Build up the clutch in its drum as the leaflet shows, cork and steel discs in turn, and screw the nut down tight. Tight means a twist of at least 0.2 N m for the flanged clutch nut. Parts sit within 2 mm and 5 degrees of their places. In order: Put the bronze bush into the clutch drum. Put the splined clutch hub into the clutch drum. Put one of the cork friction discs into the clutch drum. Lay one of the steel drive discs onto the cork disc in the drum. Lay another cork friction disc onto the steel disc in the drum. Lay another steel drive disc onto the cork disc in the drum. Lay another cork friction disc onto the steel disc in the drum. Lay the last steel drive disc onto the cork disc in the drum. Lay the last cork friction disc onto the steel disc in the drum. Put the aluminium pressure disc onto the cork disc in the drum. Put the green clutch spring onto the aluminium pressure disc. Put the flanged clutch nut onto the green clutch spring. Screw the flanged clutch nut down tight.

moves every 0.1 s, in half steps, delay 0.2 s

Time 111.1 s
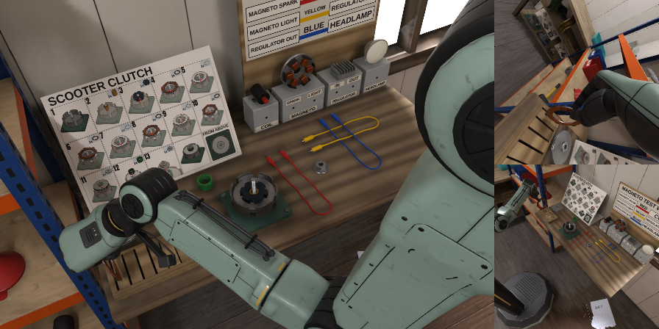C546 R421677369481588543410502455000t519549648i522565650m508553579r487549571e527636313

R571492541521488475500
R581500544523488472500m500500499r500502499
R581500544523490472500
R581500546523490472500
R579498547525488473500
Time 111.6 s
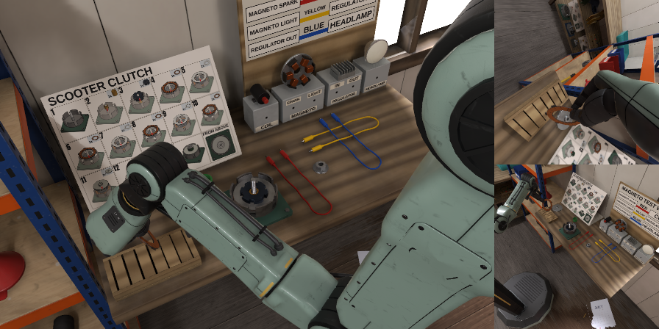C546 R441671380496580560421534450000t519549648i522565650m508554576r487552567e530636313

R579500547525488473500
R583504546523490472500
R583502546523490472500
R582500544525490471500
R581498544525490471500
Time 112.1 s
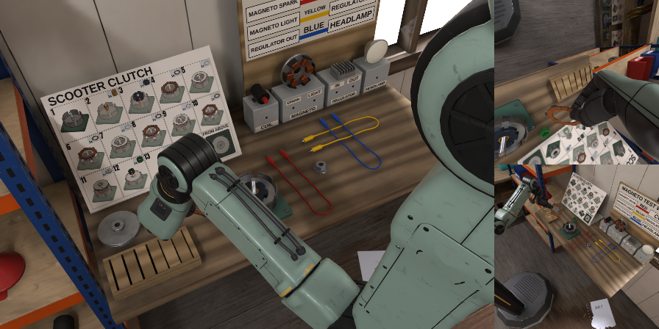C546 R464671394506564577438563452000t519549648i522565650m508554576r487552567e535637309

R579498545525488473500
R581502546523488474500
R582508548523490472500
R566524538525490471500
R546546526525488473500
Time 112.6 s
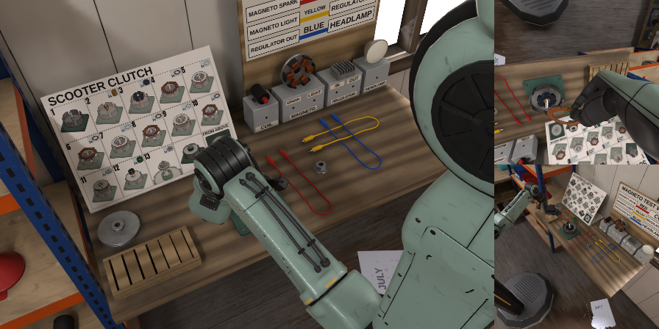C546 R487670408510543590461585463000t519549648i522565650m508554576r487552567e541637304

R524568511523490474500t504515495
R508582500520490477500
R501568496512492486500
R501546496
R499526498
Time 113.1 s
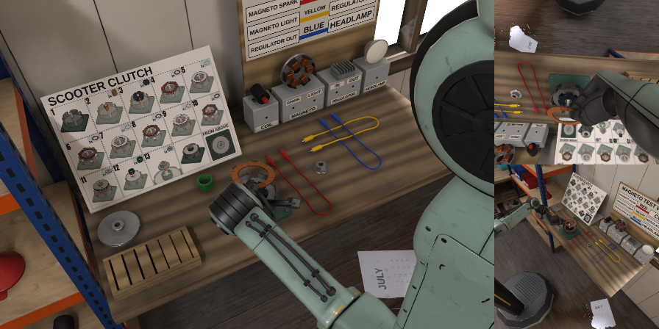C546 R493686412509524597483596478000t519549648i522565650m508554576r487552567e545637299

R499512498500500500500
R498504499
R498502499
hold
hold
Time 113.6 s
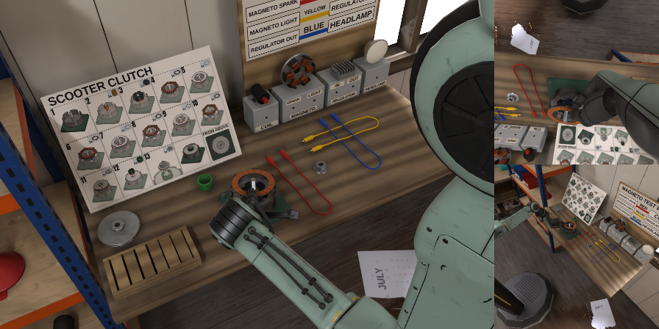C546 R493690411509523597483596478000t519549648i522565650m508554576r487552567e545637299

hold
R499510498
R498520499500502500500
R498516499
R498506501
hold
